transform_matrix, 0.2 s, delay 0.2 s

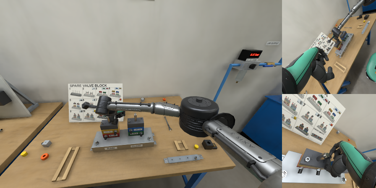R 544 82 160, 0 -1 -100, 96 -28 0, 3, tips 19 34 106, 18 61 108, 7 44 65, -10 41 58, -22 41 53. L 270 328 446, 0 0 -100, -86 51 0, 12, tips 17 -28 106, 17 -67 108, 6 -44 74, -10 -40 66, -21 -39 59. Base. Camera 115 -11 599, 85 -10 -52, -11 -99 1
right matrix: 0.278 0.961 -0.003 0.544 0.960 -0.278 -0.013 0.082 -0.013 0.001 -1.000 0.160; gripper: 0.003; thumb: 0.019 0.034 0.106; index: 0.018 0.061 0.108; middle: 0.007 0.044 0.065; ring: -0.010 0.041 0.058; little: -0.022 0.041 0.053
left matrix: -0.506 -0.862 0.000 0.270 -0.862 0.506 -0.003 0.328 0.003 -0.001 -1.000 0.446; gripper: 0.012; thumb: 0.017 -0.028 0.106; index: 0.017 -0.067 0.108; middle: 0.006 -0.044 0.074; ring: -0.010 -0.040 0.066; little: -0.021 -0.039 0.059
base: 0.000 0.000 0.000

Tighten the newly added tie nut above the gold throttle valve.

right matrix: -0.549 0.836 -0.001 0.546 0.836 0.549 -0.006 0.082 -0.004 -0.004 -1.000 0.159; gripper: 0.000; thumb: 0.017 0.036 0.106; index: 0.018 0.059 0.107; middle: 0.006 0.044 0.074; ring: -0.010 0.040 0.066; little: -0.021 0.039 0.060
left matrix: -0.506 -0.862 -0.001 0.270 -0.862 0.506 -0.002 0.329 0.002 -0.001 -1.000 0.446; index: 0.017 -0.066 0.108; middle: 0.006 -0.044 0.075; ring: -0.010 -0.040 0.065
